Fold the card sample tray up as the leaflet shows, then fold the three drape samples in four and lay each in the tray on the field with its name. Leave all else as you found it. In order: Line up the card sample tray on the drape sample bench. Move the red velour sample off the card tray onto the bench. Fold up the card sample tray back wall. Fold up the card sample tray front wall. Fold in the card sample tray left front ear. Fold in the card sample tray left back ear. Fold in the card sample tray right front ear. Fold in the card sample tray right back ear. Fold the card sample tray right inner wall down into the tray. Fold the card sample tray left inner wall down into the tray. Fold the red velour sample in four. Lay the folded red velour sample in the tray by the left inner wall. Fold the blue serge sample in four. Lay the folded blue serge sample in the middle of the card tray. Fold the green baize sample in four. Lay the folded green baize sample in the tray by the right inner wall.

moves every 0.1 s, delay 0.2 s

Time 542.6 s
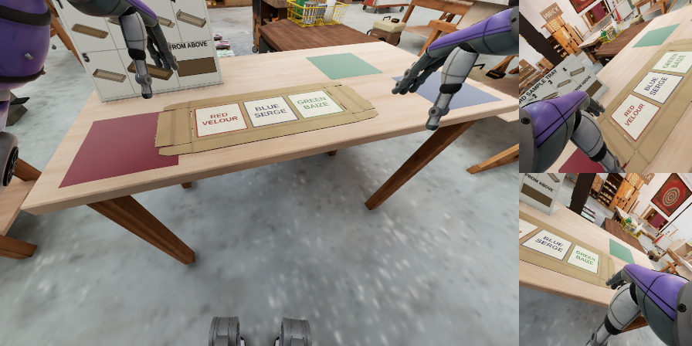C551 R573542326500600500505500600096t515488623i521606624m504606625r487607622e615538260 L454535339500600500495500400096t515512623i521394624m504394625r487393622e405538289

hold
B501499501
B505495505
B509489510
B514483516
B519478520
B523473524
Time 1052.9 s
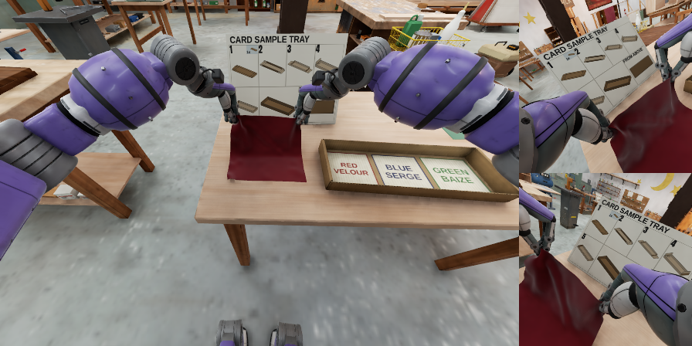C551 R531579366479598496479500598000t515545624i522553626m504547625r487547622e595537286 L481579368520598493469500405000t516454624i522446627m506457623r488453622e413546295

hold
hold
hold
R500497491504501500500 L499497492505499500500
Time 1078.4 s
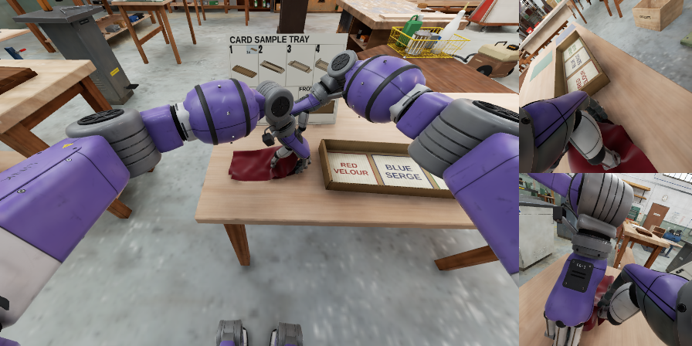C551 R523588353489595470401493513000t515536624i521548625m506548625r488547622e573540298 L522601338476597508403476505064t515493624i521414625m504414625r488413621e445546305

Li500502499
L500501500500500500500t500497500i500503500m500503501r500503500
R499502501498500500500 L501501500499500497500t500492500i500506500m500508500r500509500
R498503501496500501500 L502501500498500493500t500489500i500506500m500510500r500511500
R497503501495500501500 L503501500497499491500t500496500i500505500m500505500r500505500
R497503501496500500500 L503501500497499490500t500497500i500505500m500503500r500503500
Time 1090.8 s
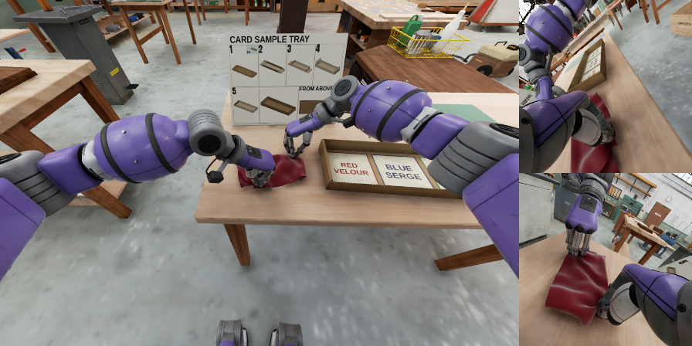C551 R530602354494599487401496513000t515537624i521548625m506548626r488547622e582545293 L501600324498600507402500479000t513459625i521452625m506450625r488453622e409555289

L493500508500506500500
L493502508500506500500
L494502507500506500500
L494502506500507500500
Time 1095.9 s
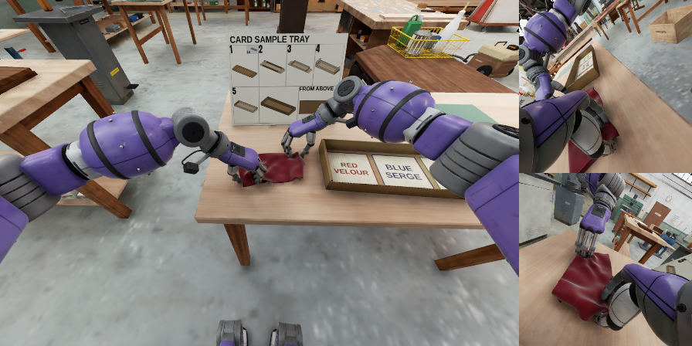C551 R532602354495599487401496513026t515526625i521567625m504567625r487568621e582545292 L491603328500600507400500495028t516468623i521425625m504425624r488428622e405554286

R500480501 L500483501t500497499i500504499m500503500r500503500
R498479502e502486502 L500482500t498522506i500496502m500499502r500499500
R493475503501500500500 L499479500r500499500e498487503
R490471503502500500500 L497477500
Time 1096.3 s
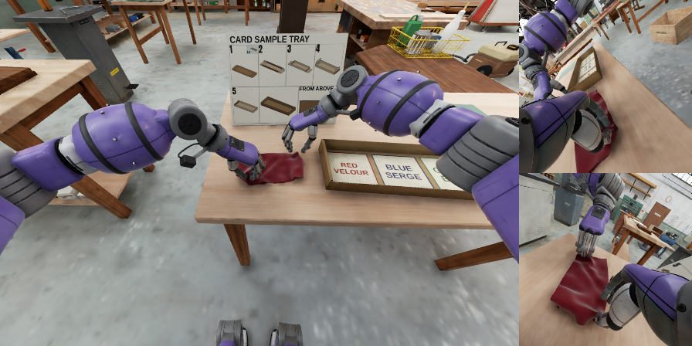C551 R531594354494599487401496513026t515526625i521567625m504567625r487568621e583541293 L491597328500600507400500495014t516461621i521433624m504430624r488430622e405551287

R488468502503500500500 L497475501i500499500
R491476501 L498481500
R495486501 L499489500
hold
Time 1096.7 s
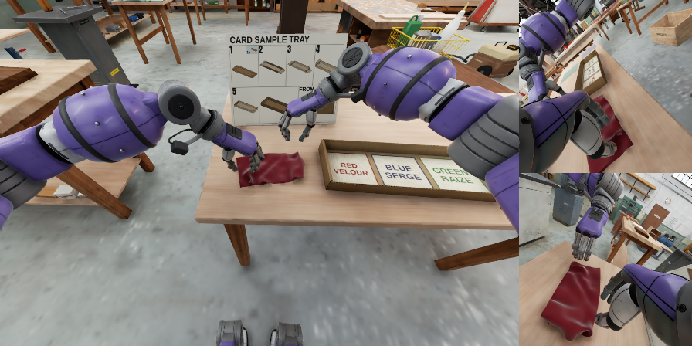C551 R527583356495599490401496513026t515526625i521567625m504567625r487568621e583535294 L490588329500600507400500495033t515477625i521429625m504429626r488428622e403546288

hold
hold
R484502498501499499500t500496500i500504500m500504500r500504500 L501502500500499501500t500502500i500499500m500499500r500499500
R469504496502497498500 L501504500
R461504495502496498500 L501504500500498500500
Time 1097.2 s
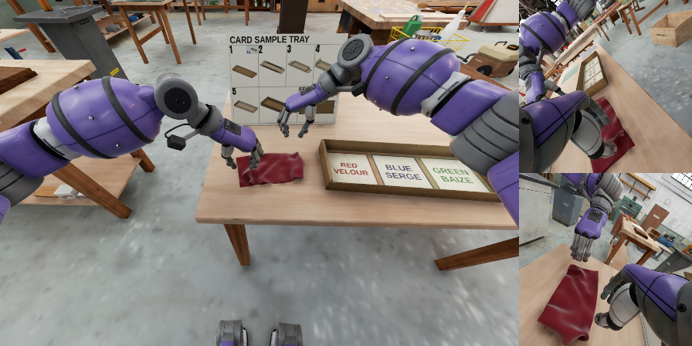C551 R527582356495599490401496513026t515526625i521568625m504567625r487568621e582535294 L490587329499600507400500494034t515477625i521429625m504429626r488428622e404546288

R461504495501496498500 L501504500
R461504495501496498500e478498509 L502504500500498500500
R463506495502496499500e478498508 L502505501
R467512494502496499500 L502509501500498500500
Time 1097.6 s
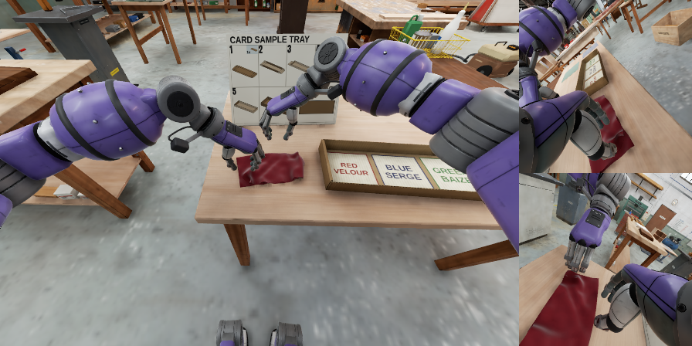C551 R513584354498600492400499508034t515522625i521571625m504571625r487572621e576536297 L490589329499600507400499492036t514479625i521428625m504428626r488428622e404547288

R473519494501496500500 L501512501
R476525493500495500500 L501517500499499500500
R476522494501495501500 L501515502499499500500
R476521494501495500500 L500514501499498499500
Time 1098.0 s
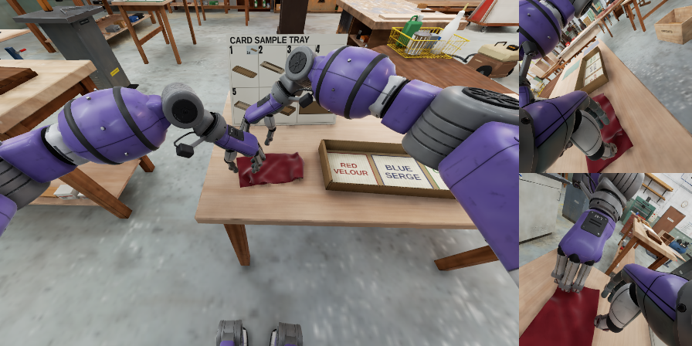C551 R498590352500600493400500502034t515522625i521571625m504571625r487572621e566539300 L491593329498600507401499490036t514479625i521428625m504428626r488428622e404549288

R478521494501495500500 L499514501499498499500
R486518496 L499514500
R496516498 L501513500
R501514500 L501513500
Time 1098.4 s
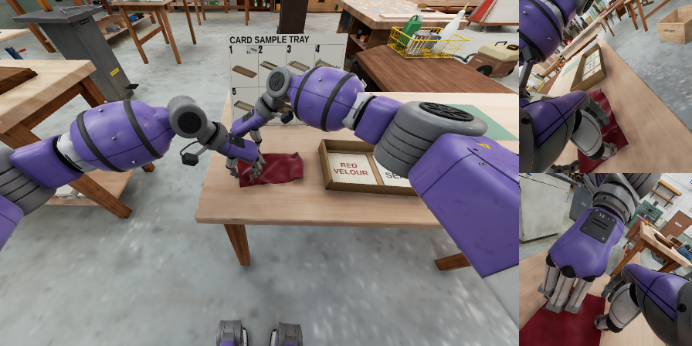C551 R489599349500600494400500494034t515522625i521571625m504571625r487572621e558544300 L491599329499600505401500488036t514479625i521428625m504428626r488428622e405552287

R501514500 L500513500
R500508500 L499508500
R500504500
hold
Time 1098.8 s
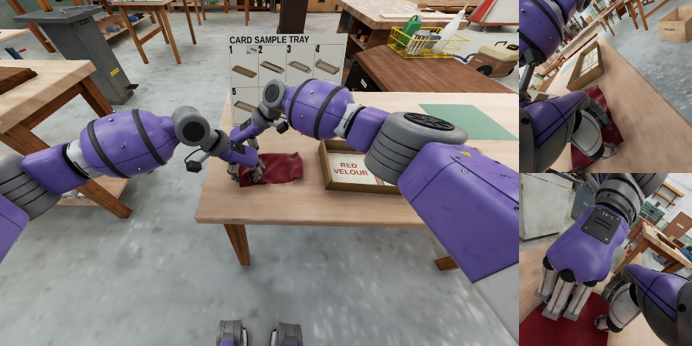C551 R488604349500600495400500495034t515522625i521571625m504571625r487572621e557546300 L491604330499600505401500488036t514479625i521428625m504428626r488428622e405554287

hold
R503503500t500507500i500495500m500495500r500495500 L502503501t501494500i500504500m500506500r500506500
R506503500 L505504501500500500500
R508503501t500507500i500495500m500495500r500495500 L507504501t500494500i500504501m500506500r500506500
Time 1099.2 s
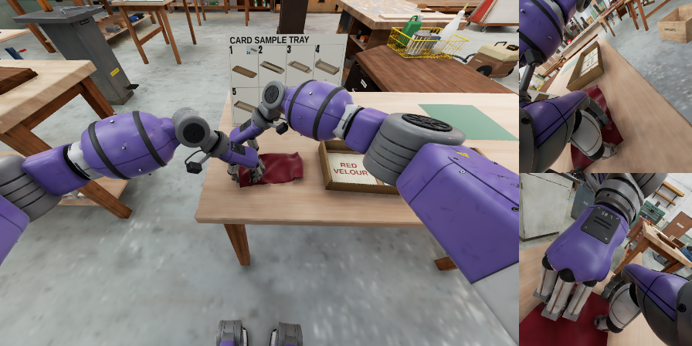C551 R489604349501600495400500495032t515523625i521570625m504570625r487571621e558546300 L492604330500600505401501488034t515478625i521429625m504429626r488429622e405554287

R508504501t500506500i500495500m500495500r500495500 L506503501500500500500t500495500i500503501m500506500r500506500
R507503501t500504500i500495500m500495500r500495500e507499500 L507504501500500499500t500493500i500504501m500505500r500506500
R507503501t500503500i500495500m500495500r500495500e506498500 L507504501t500493499i500504500m500506499r500506500e503501503
R505503501t499503500i500494500m500495500r500495500 L505504500t500492499i500505500m500506500r500506500
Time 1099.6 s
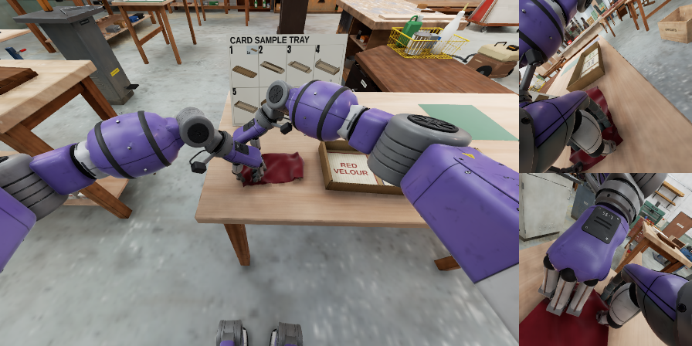C551 R491604350500600495400500495015t516533624i521563626m504563625r487564622e560545300 L494604330501600506401502487021t515473625i521438625m504437626r488437622e407555288

Rt499502500i500494500m500495500r500495500 Li500505500m500505500r500506500
Rt499503500i500493499m500495500r500495500 Lt501493499i500504500m500505500r500506500
R502503500i500492499m500495500r500495500 Lt501495500i500504500m500505500r500506500
Rt500504500i500493499m500495500r500495500 Lt501495500i501505500m500505500r500506499
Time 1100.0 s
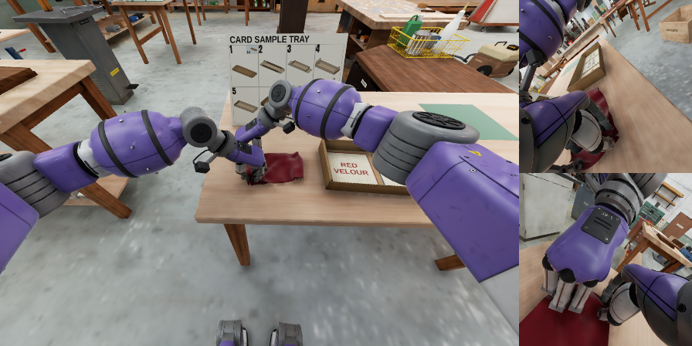C551 R492603350500600495400500494007t515536624i521559626m504557625r487557622e560545300 L496603330501600506401502487008t514466624i520444625m504444625r487445622e408554289

Rt500504500i500494500m500495500r500495500 Lt500495500m500506500r500506499
Rt500505500i500493499m500495500r500495500 Lt500494500i500505500m500506500r500505500
Rt500500499i500492498m500494500r500495500 Lt500493499i500501499m500506499r500503500
Rt500504499i499495498m500498499r500496500 Lt501490497i499505498m500504498
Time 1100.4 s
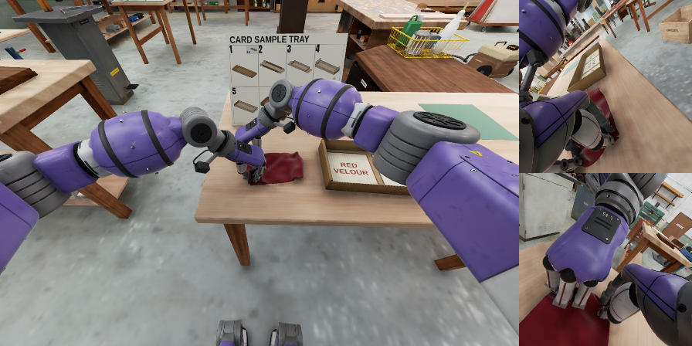C551 R492603350500600495400500494002t515536625i522554627m504553626r487551622e561545300 L496603330502600506401502487001t515464625i521448626m504449627r487451622e408554289

Rt501517495i498489496m501495497 Lt502477492i499513495m501509496
Rt502529489i498483493m501493496 Lt504466485i498518492m501512494
R501500500t504536483i497477490m501490495 L500500500t505462482i498519490m501513493
R502494501m501490494 L501494500t505462482i497519491
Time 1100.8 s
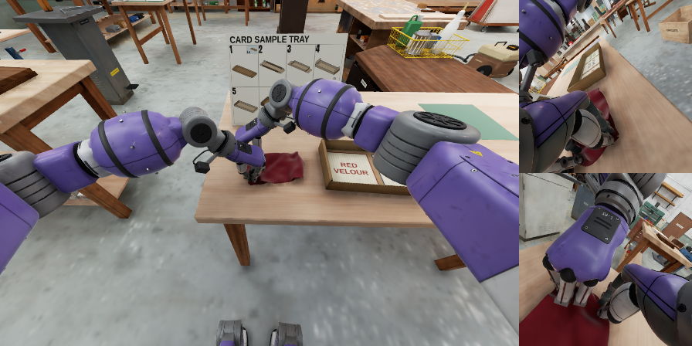C551 R493603350500600495400500494000t515537625i521553626m504551626r487547622e561545300 L496603330501600506401502487000t514463625i521450625m504450626r487452622e408554289

R503488501499501500500 L503488500500501501500
R503483501 L505484499
R503483500 L505483499
R503483501 L504483500501500501500
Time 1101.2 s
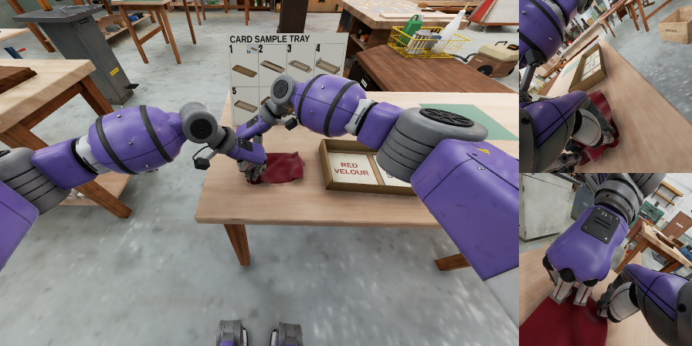C551 R494599349500600494400500495000t516538625i522551626m504551626r487547622e562543300 L497599330500600506401501488000t515462625i522451625m508449627r487452622e408552290

R504484500499501500500 L503484500
R504483500 L503484499500501501500
R503488500 L502487499500501501500
R501495500
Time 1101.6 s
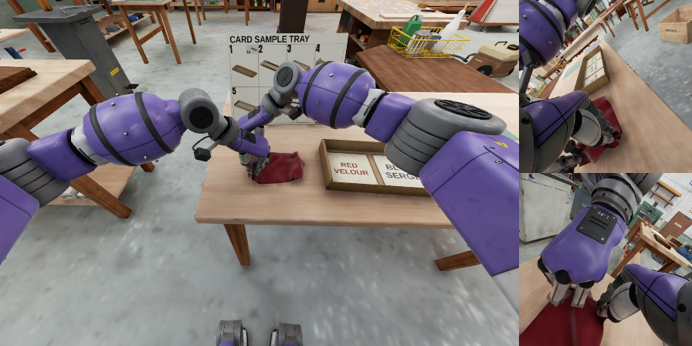C551 R495592349500600493400500496000t516538625i522551626m505551626r487547622e565540300 L498592330499600507401500489000t515462625i522451625m508449627r487452622e409549291

hold
hold
R500490501500501500500 L499490501501501500500
R499480502501502500500e502486501 L497479502
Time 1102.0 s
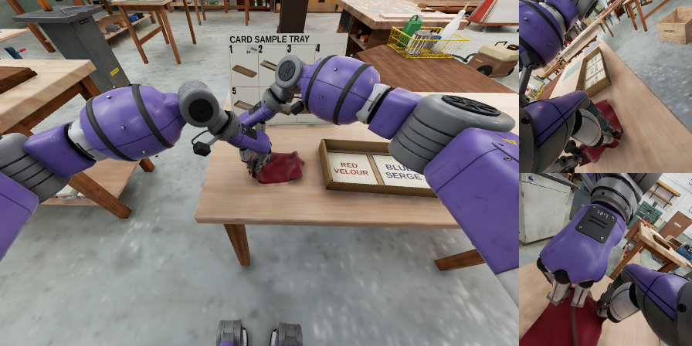C551 R495591349500600493400500496000t516538625i522551626m505551626r487547622e565539300 L498591330499600507401499489000t515462625i522451625m508449627r487452622e410549292

R500473502e503483501 L497473503501501500500
R500474502501501500500e503485501 L497475502501502500500
R501476502501502500500 L497476502501502500500
R500474503501502500500 L496474502501502500500
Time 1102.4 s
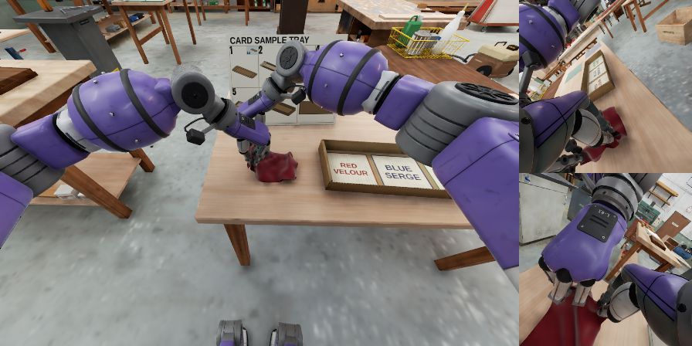C551 R495582350500600494400500498000t516538625i522551626m505551626r487547622e566534300 L497582331499600509400500491000t515462625i522451625m508449627r487452622e409545293

R500473502501502500500 L496474502501502501500e499484503
R500473502501502500500 L496475502501502501500
R501473503502503500500 L497474503502502500500
R501472503503504500500 L498473503502503500500
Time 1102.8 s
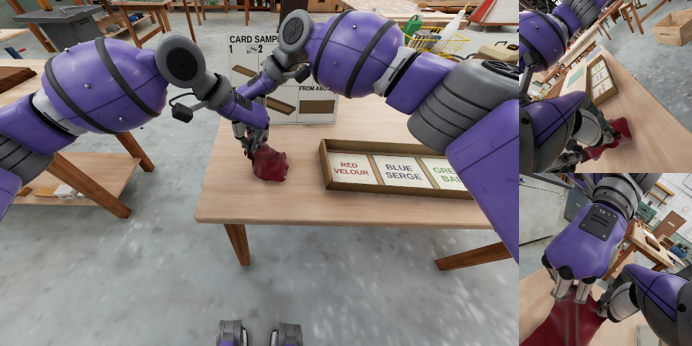C551 R495572351500600496400500501000t516538625i522551626m505551626r487547622e567529300 L496572331499599510400499494000t515462625i522451625m508449627r487452622e409541294

R500472503503504499500 L499472502503504500500
R500472503503504500500e503481498 L499472502503505500500
R500472503503504500500 L498473502503505500500
R501473502503505500500 L497473502503504500500
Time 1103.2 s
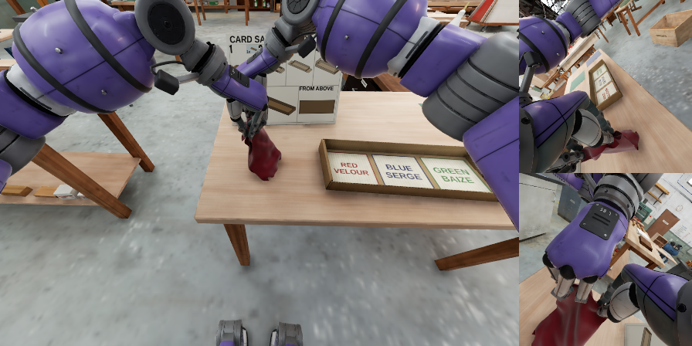C551 R495559352500600500400500507000t516538625i522551626m505552626r487547622e568521300 L495559333500599514400500500000t515462625i522451625m508449627r487451622e410534295

R501472503503505499500 L497473503503504500500
R501473503503504500500 L498474503503504500500
R500472504503504500500 L498472503503504500500e503484502
R501475503502504500500 L497474502502504500500
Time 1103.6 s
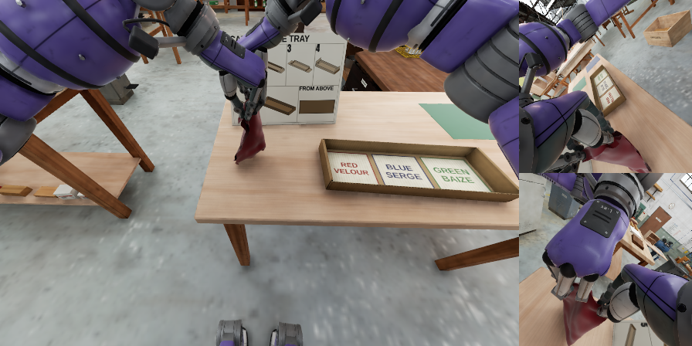C551 R496547354500600505401500513000t516538625i522551626m505552626r487547622e569515299 L494548334501598518400500506000t515462625i522451625m508449627r487451622e411529296

R501483502 L498483501501503500500
L499494500
hold
hold
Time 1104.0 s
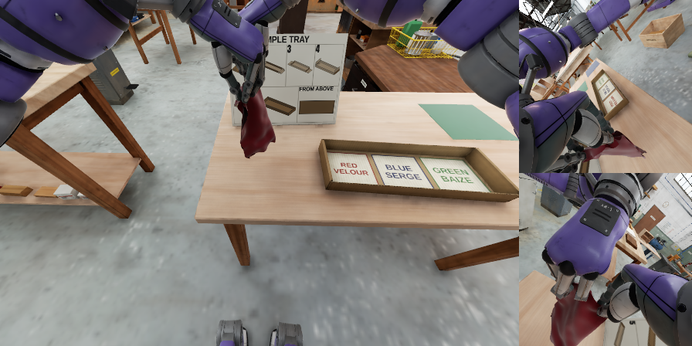C551 R496540355501600506401500517000t516538625i522552626m505551626r487547622e568511299 L493541335502598520401500510000t515462625i522451625m508449627r487451622e412526297

hold
hold
hold
hold
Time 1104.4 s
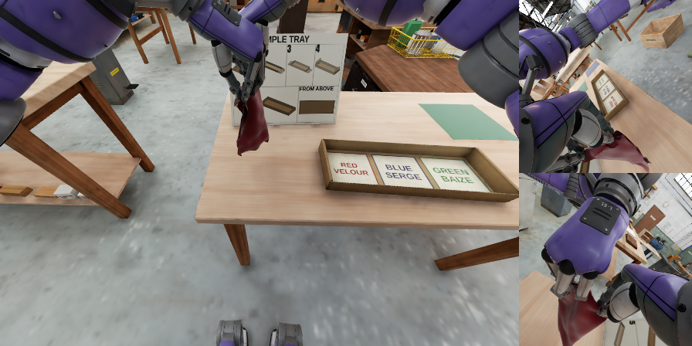C551 R496540355501600506401499517000t516538625i522552626m505551626r487547622e568511299 L493541335502598520401500510000t515462625i522451625m508449627r487451622e412525297

hold
R500500500
hold
hold
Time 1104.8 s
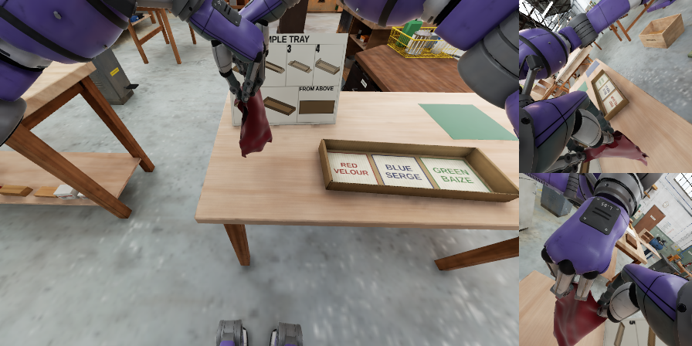C551 R496540355501600506401499517000t516538625i522552626m505551626r487547622e568511298 L493541335502598520401500510000t515462625i522451625m508449627r487451622e412525297

hold
L500500500
hold
hold
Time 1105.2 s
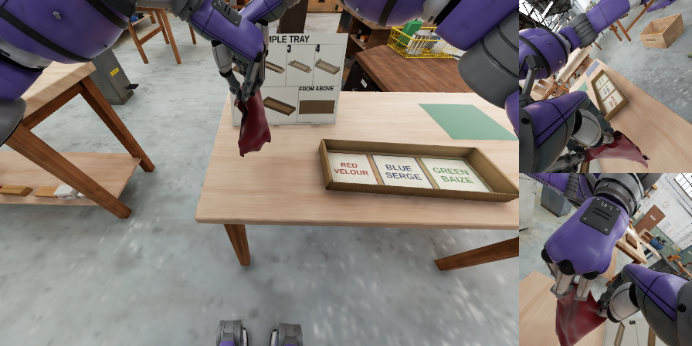C551 R496540355501600506401500517000t516538625i522552626m505551626r487547622e568511298 L493541335502598520401500510000t515462625i522451625m508449627r487451622e412525297

hold
hold
hold
hold
